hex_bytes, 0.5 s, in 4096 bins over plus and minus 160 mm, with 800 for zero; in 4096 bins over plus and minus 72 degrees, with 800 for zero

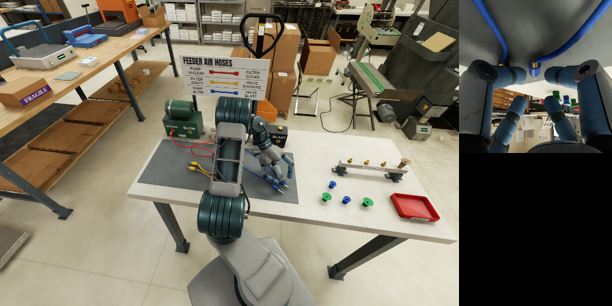R 232 663 484, 49 74 -46, 86 -48 16, 40, tips 0 -29 158, 29 0 158, 0 29 157, -29 0 157. Base. Head -27 46. Camera 705, 0 72 69, 100 0 0

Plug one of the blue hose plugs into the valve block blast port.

86A7988937E07DB7FFDA88008797E07708007D280077E7D888D8007DB800800800800800
